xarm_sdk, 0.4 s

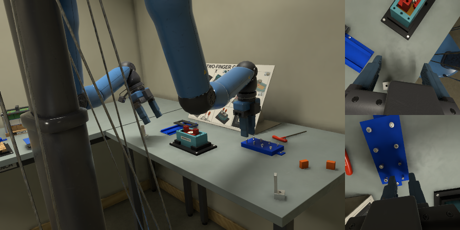R 499 -170 859, 0 0 -100, -98 17 0, 25. L 360 190 908, 11 -43 -90, -97 -25 0, 80. Base. Camera -410 -699 1238, 68 68 -27, 68 -72 -10
right.set_servo_cartesian([498.5, -169.5, 858.6, 179.9, 0.0, -100.0])
right.set_gripper_position(230)
left.set_servo_cartesian([359.6, 190.2, 908.4, -179.9, -26.4, -75.7])
left.set_gripper_position(727)
base.move(0.0, 0.0, 0.0)

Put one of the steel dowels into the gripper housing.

right.set_servo_cartesian([498.8, -170.1, 840.9, 180.0, 0.1, -100.0])
right.set_gripper_position(157)
